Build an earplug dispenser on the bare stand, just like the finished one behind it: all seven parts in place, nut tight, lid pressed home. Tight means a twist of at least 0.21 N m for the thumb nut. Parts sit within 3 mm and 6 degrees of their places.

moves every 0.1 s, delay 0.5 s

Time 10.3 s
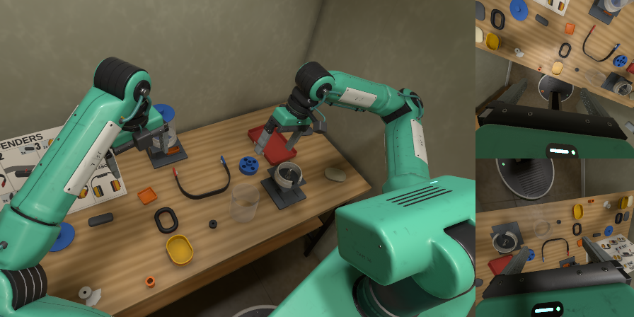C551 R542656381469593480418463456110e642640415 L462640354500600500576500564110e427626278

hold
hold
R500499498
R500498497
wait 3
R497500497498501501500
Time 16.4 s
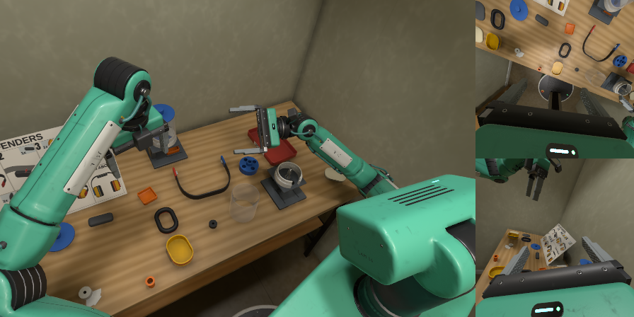C551 R516656399401497486489452587110e647706388 L462640354500600500576500565110e427625278

R523516525488512505500
R526518525488513505500
R529518523489512505500
R530518522490512505500
R528517520491511504500
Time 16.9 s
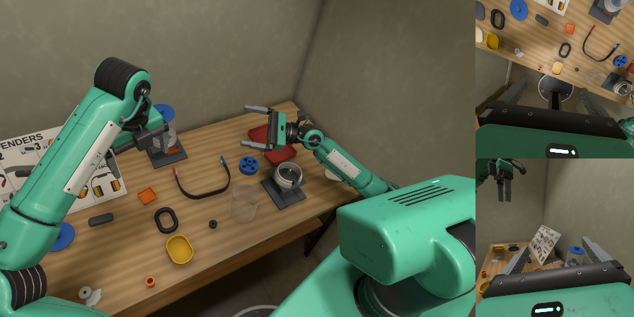C551 R526663413401487508511473596110e657712376 L462640354500600500576500565110e427625278

R521512514493509503500
R513508509495506502500
R506503504
hold
R500499499
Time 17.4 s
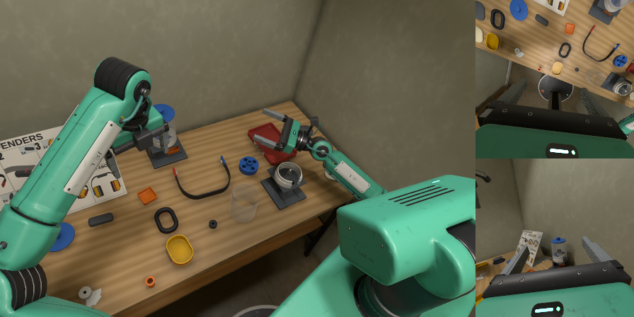C551 R541673426407482532534495594110e666716362 L462640354500600500576500565110e427625278

hold
B500500499
B500500491
B500500477
B500500461
B500500448
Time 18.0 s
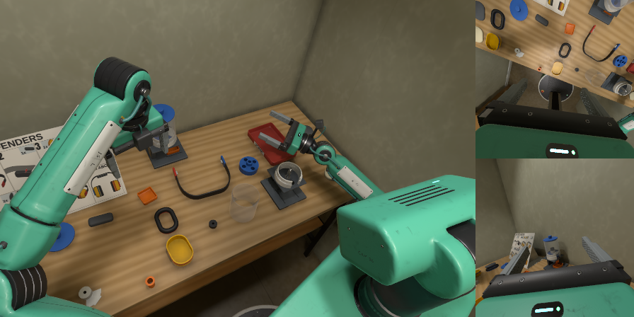C551 R545675429409482538539500592110e667717358 L462640354500600500576500565110e427625278

B500500438
B500500432
B500500430
B500500432
B500500439
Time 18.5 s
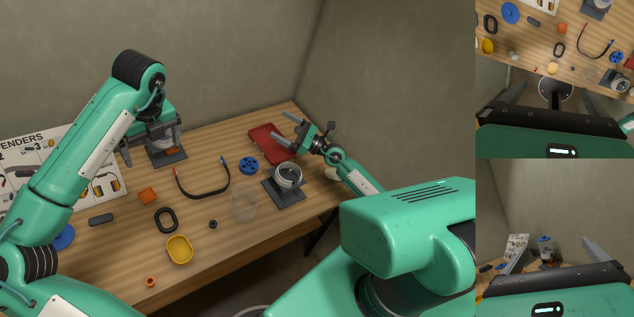C551 R562675431414482547548499588110e676717348 L472640365500600500583500556110e429625294

B500500450
B500500465
B500500481
hold
hold
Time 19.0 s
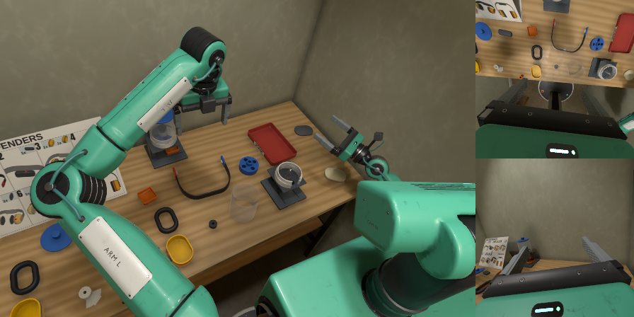C551 R603675430428482567568500573110e693717321 L500640388500600500594500534110e440625329

hold
hold
R500499499500500500497 L500500498
R500502499 L497504494e495496494
R499505499 L492510489500499500493e488492486
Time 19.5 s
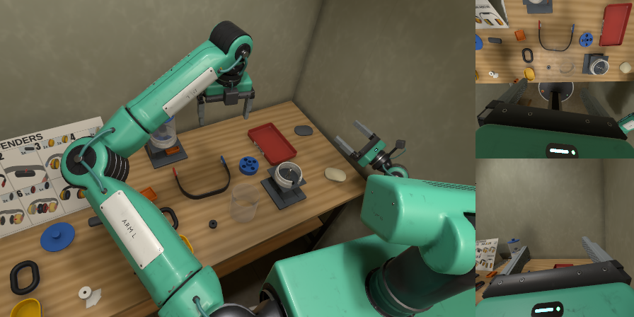C551 R614675427433482572573499568110e697717313 L508640393500600500596500528110e445625338

R499510498500500500492 L487518480e479489475
R499515498500500500483 L482525472500498500494e473487465
R499519498 L479531468500497500500e471489460
R500520498500500500491 L479534466500497499494e473502463
R500521499 L479535465500498499500e474514465
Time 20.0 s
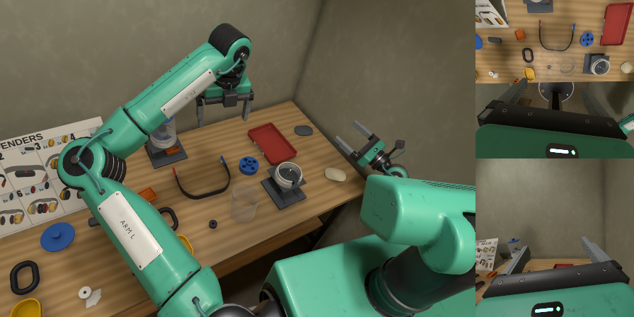C551 R614676428433482572573500568107e697717313 L507643391500600500596501528103e442624335

R499522499500500500490 L478536466500498500494e476519466
R499521499 L478535466500497500500
R500520499500500500491 L479534466500497500495
R500520499 L479534467500498500500
R501521500500500500491 L479534467499498500494
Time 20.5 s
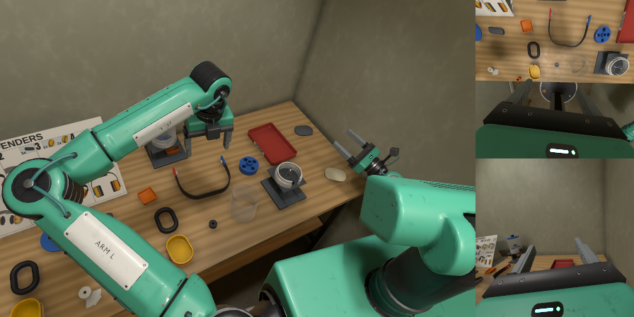C551 R614686427433482572573500568081e689724307 L496660375500600500595500532091e427622315

R501521500 L479535467499498500500
R500520499500500500491 L479534467500498500494
R500520499 L480535466500497500500
R501520499500501500492 L480535465500497500494
R501520500 L480534466500498500500
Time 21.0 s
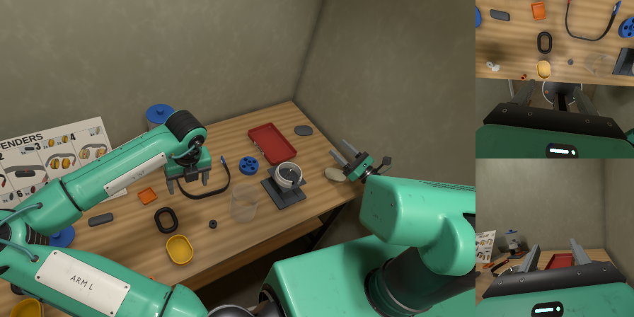C551 R614698427433482572573500569053e677731302 L484679358500600500593500536074e416633295

R501518500500500500497 L479534467500498500494
R500513500 L479534468500497500500
R500508500 L480534467500497500495
R501504499 L480532468500498501500
L482529470500498501500
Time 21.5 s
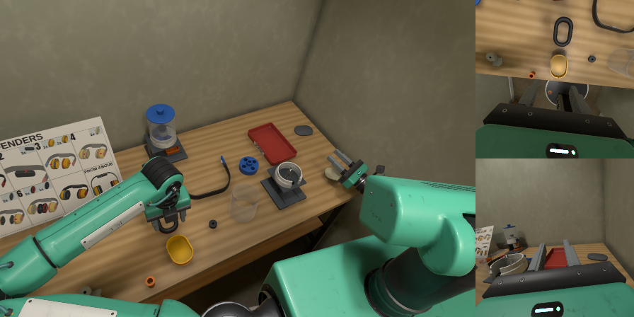C551 R614709427433482572573500568036e668735298 L473698340500600500591500540062e411642270

L487522478
L492514486500499500500
L496506493
hold
hold
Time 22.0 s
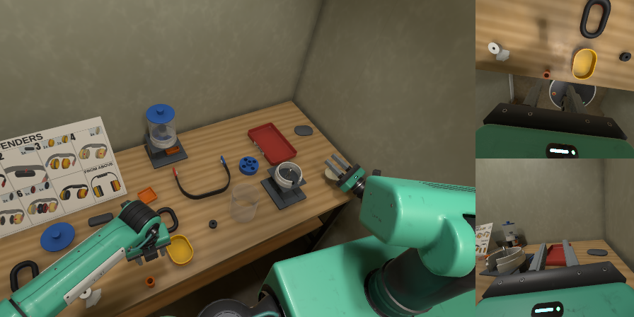C551 R614714427433482572573500568033e665737297 L461716324500600500590500544051e413644246

hold
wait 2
R502499500 L502498499
R503499500
hold
L501499500
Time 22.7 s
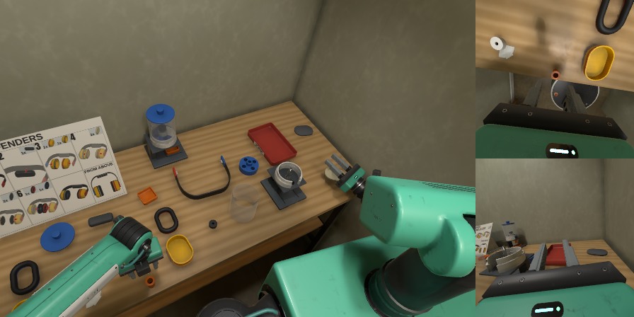C551 R614714427433482572573500568033e665736297 L459720320500600500589500545051e414644241

hold
L501500499500500500497
L501503499
L501508499500500500496
L501516500
L502523501
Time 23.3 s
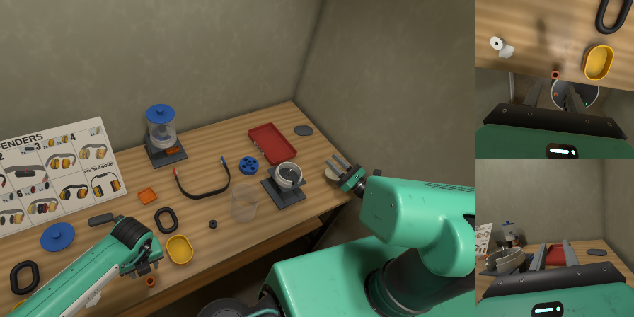C551 R614713428433482572573500568033e665736297 L459720320500600500589500545051e414644242

L502526501
L502526500500500500496
L501522499
L501518499
L501515500
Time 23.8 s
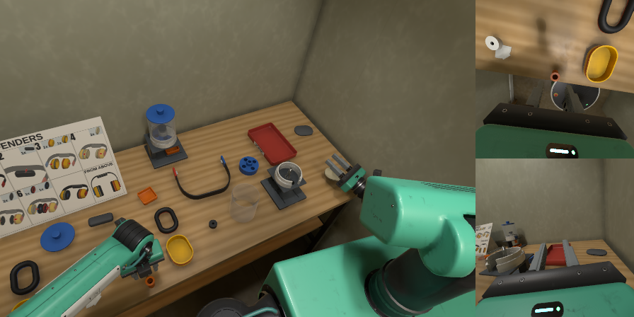C551 R614713428433482572573500568033e665736297 L459727320500600500589500545044e413645244

L501513499
L501510499
L501506499
L501502500
hold
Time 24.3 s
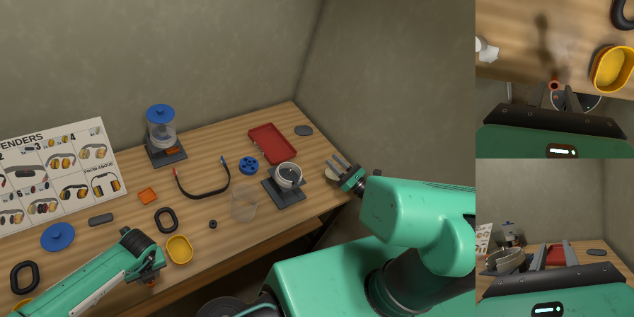C551 R614713428433482572573500568033e665736297 L460738321500600499589500545040e412648249

hold
L501499499501500501495
hold
L500499499500500500500
L500499500500500500495
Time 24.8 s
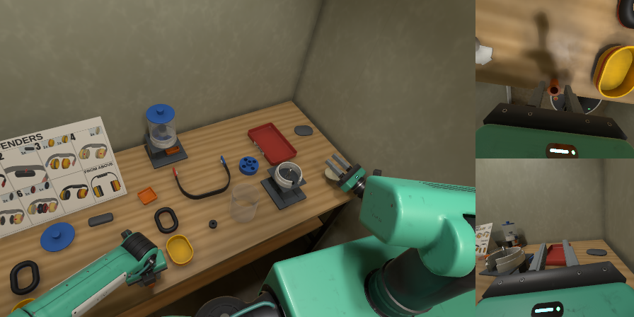C551 R614713428433482572573500568033e665736297 L460742321500600500589500545040e412649250

hold
L501499499500500500495
hold
L501499499500500500495
hold
hold
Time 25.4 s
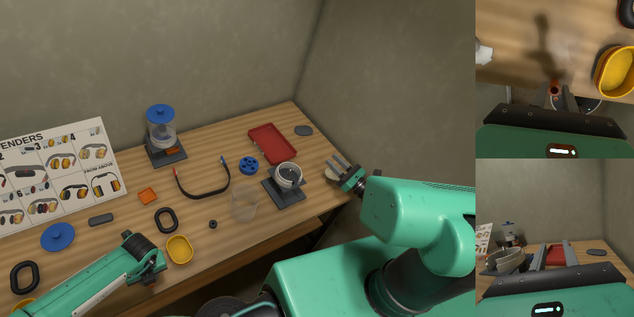C551 R614713428433482572573500568033e665736297 L460742321500600500589500545030e412649250

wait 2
L501494500
L501487500
L500477501
L500469501
L501463501
L502462503
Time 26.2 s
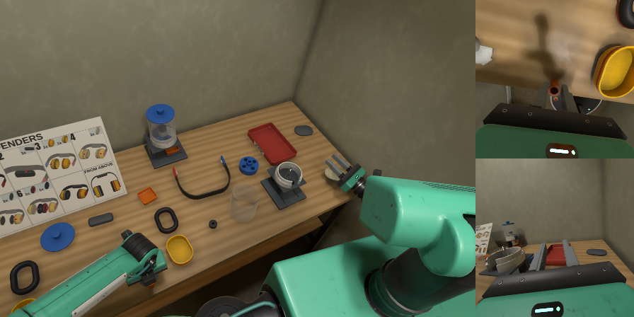C551 R614713428433482572573500568033e665736297 L460742320500600500589500545026e412648250

L507465508
L513470513
Re500501501 L523476521e494499536
L531481527
L534484531
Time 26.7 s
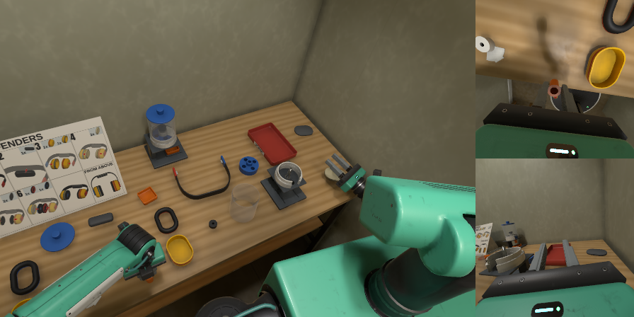C551 R614713428433482572573500568033e665736297 L460727321500600500589500545026e413645245

L536486531
L537486532
L537486532e508496562
L537486533
L537486532
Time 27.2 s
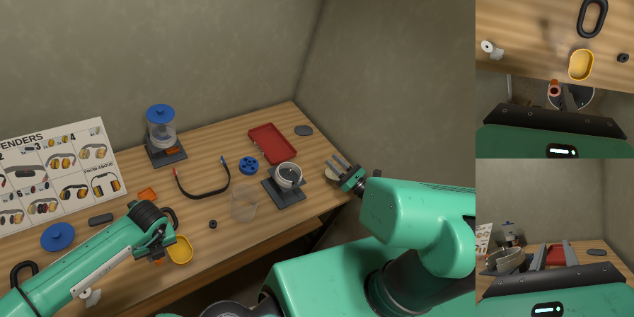C551 R614714428433482572573500568033e665737297 L470713332500600500589500545026e411645265

L537486531
L536486531
L537489530e524493549
L539493530
L541496529
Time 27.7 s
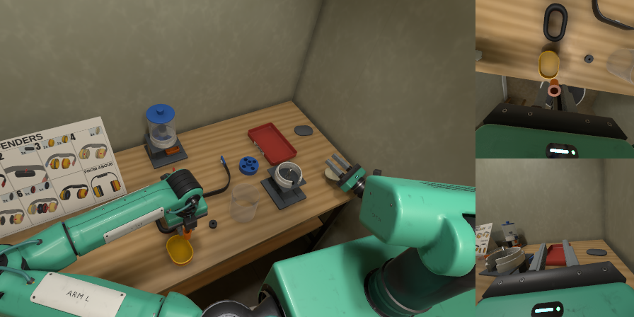C551 R614713428433482572573500568033e665737297 L490706349500600500589500545026e417644298

L541499528
L541500527
L542499527
L542499527
L541500527e538500533
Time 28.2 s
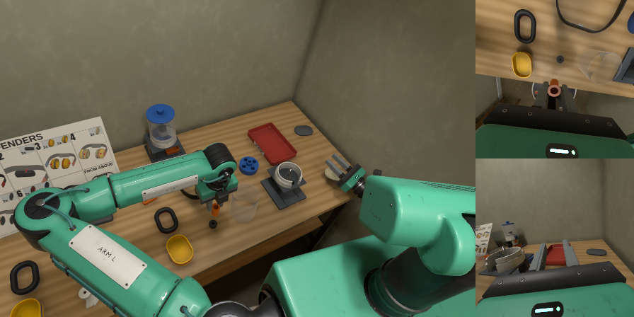C551 R614714428433482572573500568033e665737297 L510701366500600500589501545026e431641324

L541500528e539499530
L541499528e540501528
L542499527e543501526
L541500526
L539501525
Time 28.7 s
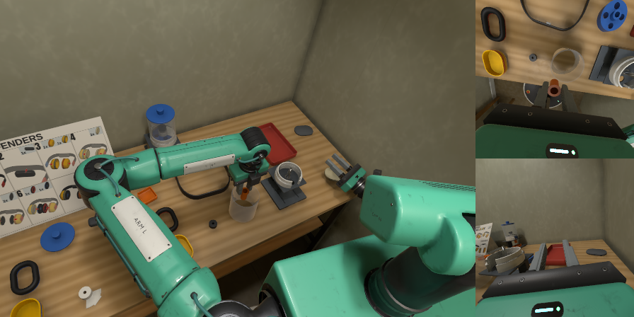C551 R614714428433482572573500568033e665737297 L533701381500600499589501545026e451642345

L536501523
R499499498 L532502519
L529504516
L527505514
L524504513
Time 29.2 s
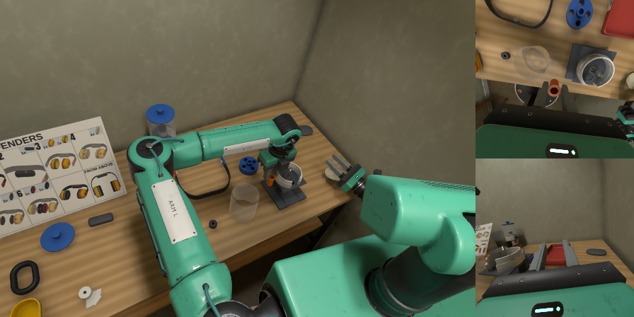C551 R615714428433482572573500568033e665737297 L556702396499600499589501545026e474642358

L518502509
L511501505
L505500502
hold
hold
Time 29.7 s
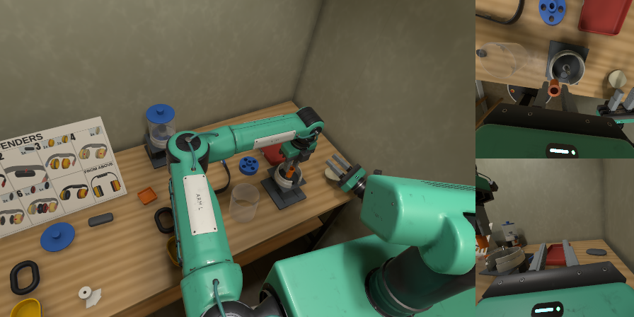C551 R615714428433482572573500568033e665737297 L573704405500600499589501545026e492644363

hold
hold
hold
L498499498
L497499497
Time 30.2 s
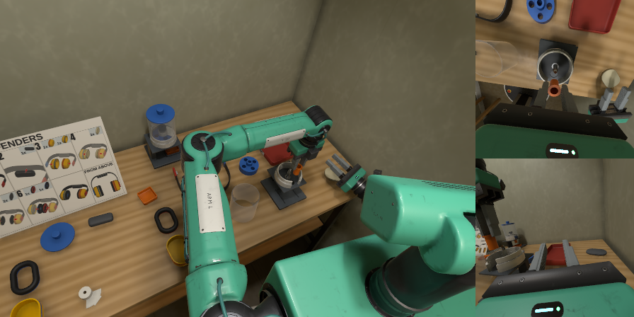C551 R615714428433482572573500568033e665737297 L577705408500600500589500545026e495644364

L498499498
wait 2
L500502499
L499505499
L499510499
L499514499
L500517499
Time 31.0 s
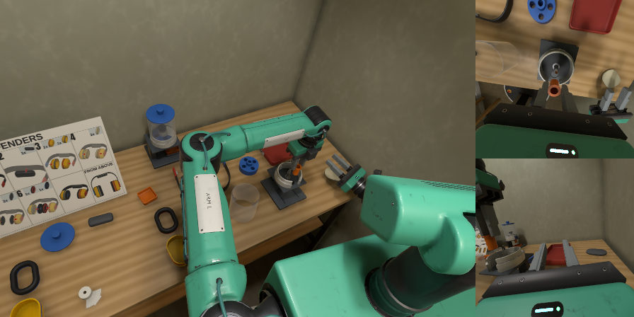C551 R615714428433482572573500568033e665737297 L577705408500600500589500545026e495644364

L499517499
L499517499
L499515499
L499511499
L500506498
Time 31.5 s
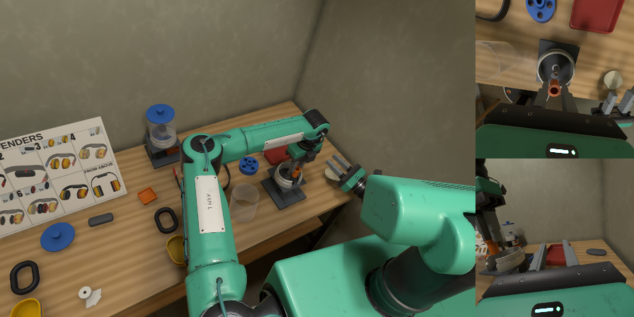C551 R615714428433482572573500568033e665737297 L577710408500600500589500545026e495648364

L500502498
hold
hold
L499500498
hold
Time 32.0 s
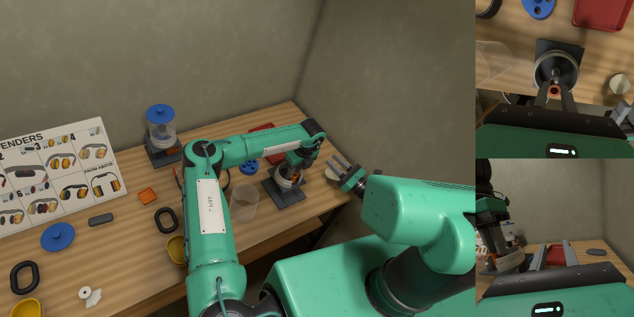C551 R615714428433482572573500568033e665737297 L577718408500600500589500545026e496652363

L499500498
L499500499
L499501499
L500501499
L500502498
hold
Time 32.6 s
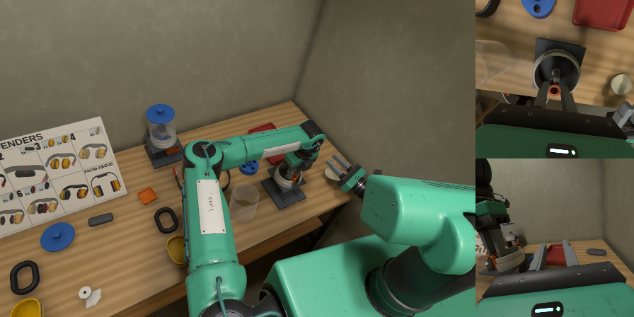C551 R615714428433482572573500568033e665737297 L577719407500600500589500545026e495652363

L499501499
L499501499
hold
hold
hold
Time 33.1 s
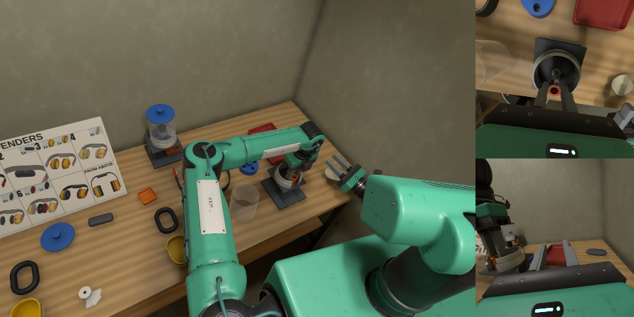C551 R615714428433482572573500568033e665737297 L577720407500600500589500545026e496653363

L499500499
L499503499
L499505499
L500506499
L500506499
L499506498
L499505498
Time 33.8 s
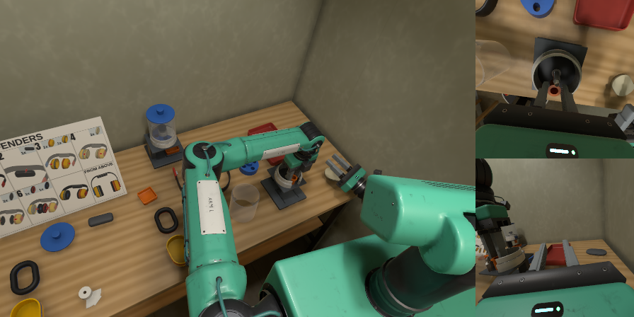C551 R615714428433482572573500568033e665737297 L577721407500600500589500545026e496653363

L499503499
hold
hold
hold
L500499498500500500515
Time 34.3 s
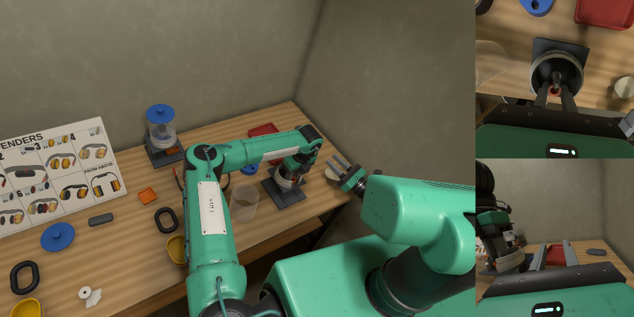C551 R615714428433482572573500568033e665737297 L577725407500600500589500545026e496655363

L500499499500500500506
hold
L499499499
hold
hold
hold
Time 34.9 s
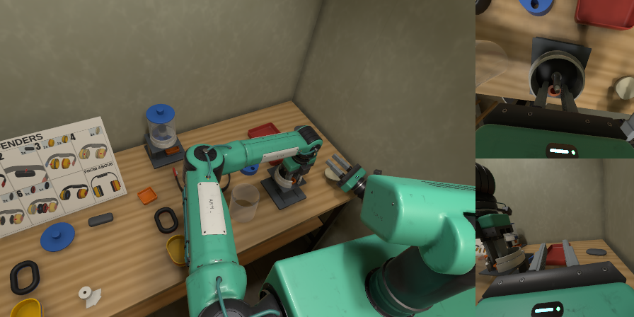C551 R615714428433482572573500568033e665737297 L577725407500600500589500545037e496655363

L499495499
L500490499
L500482498
L499476498
L498470500
L497467501
L493470506500499500500
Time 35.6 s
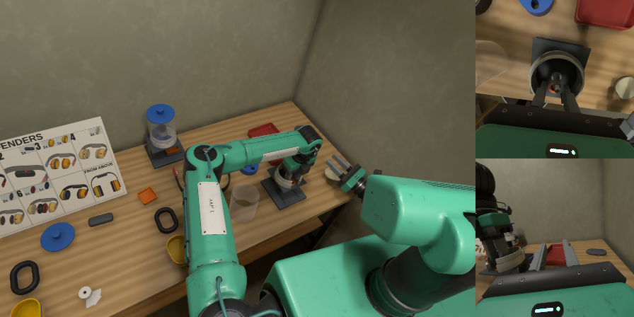C551 R615714428433482572573500568033e665737297 L577723408500600500589500545032e496654363

L486476512500499500503
L476488519499498500500
L468499525500498500500
L462506529500497499500
L460508531500497500505
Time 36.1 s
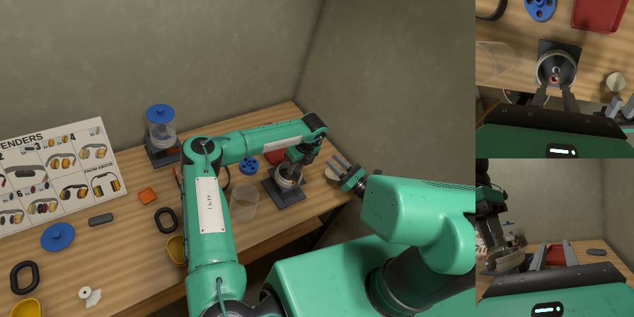C551 R615714427433482572573500568033e665737297 L575709409500600500589500546032e494647364

L459509531500497500500
L461510530501497500500
L465513526501498500500
L471519521
L481527514500499500500
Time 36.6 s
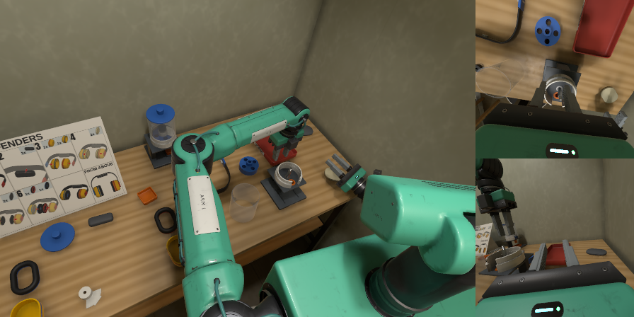C551 R614714428433482572573500568033e665737297 L559708423500600499587500549040e489646362

L489534507
L495536503
L496535501
L497530500
L497526499
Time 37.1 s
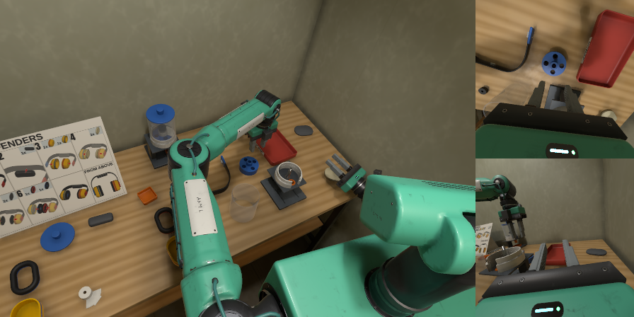C551 R614714428433482572573500568033e665737297 L543718437501600499585500552040e488652362

L499521499
L500518499501500500500
L500512499
L499508499
hold
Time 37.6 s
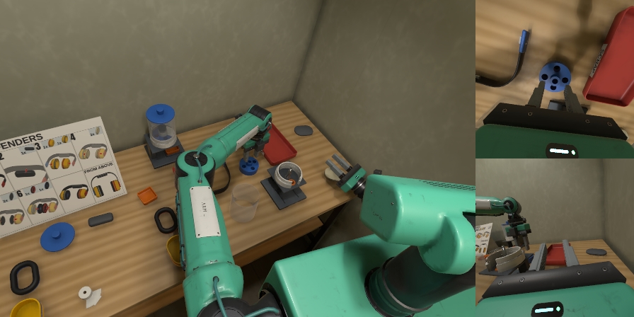C551 R615714428433482572573500568033e665737297 L541736438500600499585500553040e492661361

hold
hold
hold
L499499498500500500492
hold
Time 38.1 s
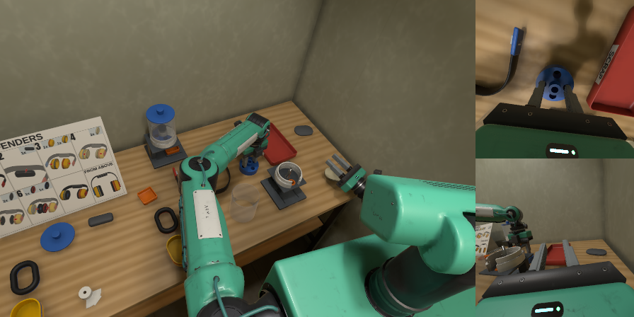C551 R615714428433482572573500568033e665737297 L541743438500600499585500553040e493665361

L499499499500500500492
hold
L500499499500500500492
hold
hold
hold
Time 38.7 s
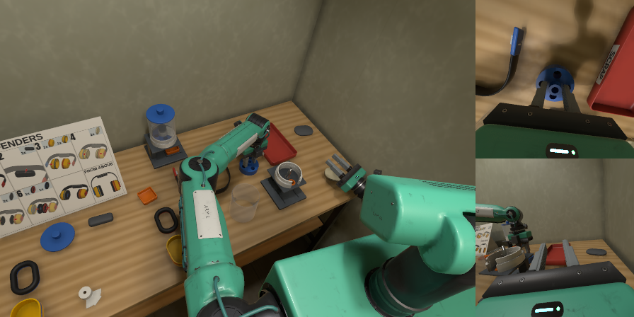C551 R615714428433482572573500568033e665737297 L541742438500600499585500553025e493665361

L499495498
L499490498
L499482499
L500475498
L500465498
L502458497
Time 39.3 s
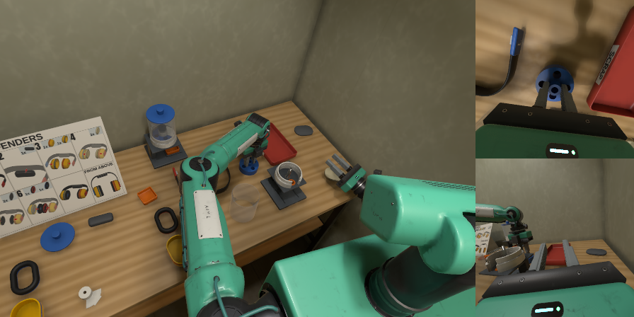C551 R615714428433482572573500568033e665737297 L541742438500600499585500553024e493665361

L502453496
L502452496
L503452496
L504454495
L508460492
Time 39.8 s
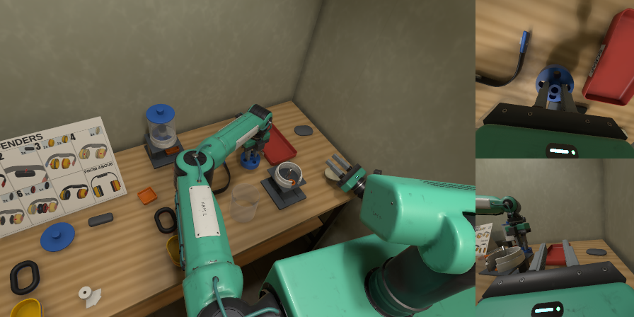C551 R615714428433482572573500568033e665737297 L541727438500600500585500553024e489657362

L514469487500501500500
L523482481500502500500
L529491477500502500500
L532497474500502500500
L533498473500503500500
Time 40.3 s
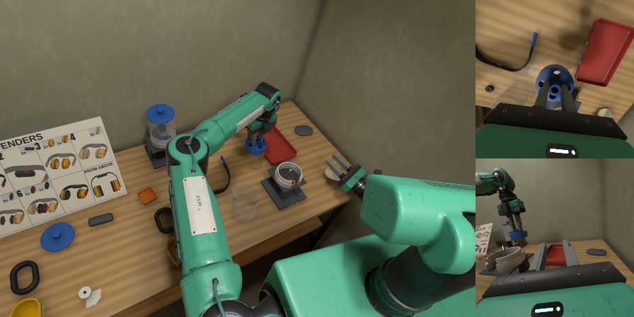C551 R615714428433482572573500568033e665737297 L544704436500600500585500553024e487644362

L534499473500503500500
L533500473500503500500
L530501475
L525504479500502499500
L516508486
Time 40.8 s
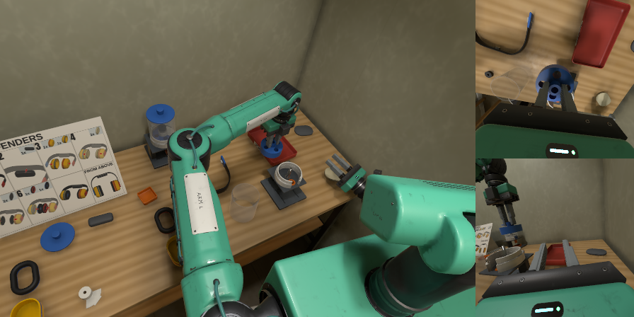C551 R615714428433482572573500568033e665737297 L559699424500600500587500549024e489641362

L508512492
L503511496
L501507498
hold
hold
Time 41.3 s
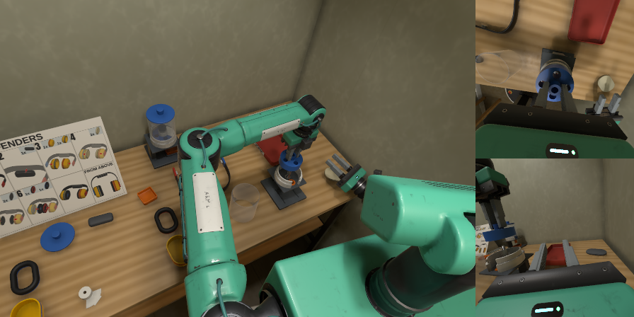C551 R615714428433482572573500568033e665737297 L573701413500600500589500546024e494642364

hold
L499500498
L499502498
L499504499
L499504499
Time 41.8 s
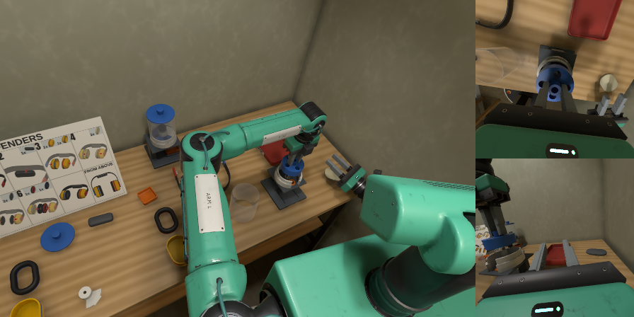C551 R615714428433482572573500568033e665737297 L574705412500600500589500546024e495644364

L500504498
L500505498
L500504499
L499504499
L499503499
L499503499
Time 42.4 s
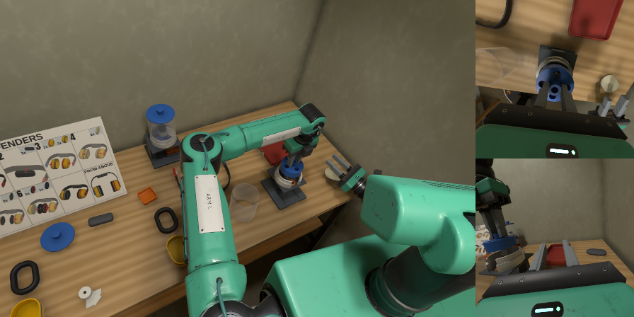C551 R615714428433482572573500568033e665737297 L574707412500600500589500546024e495646364

hold
hold
hold
L499501498
L499504498
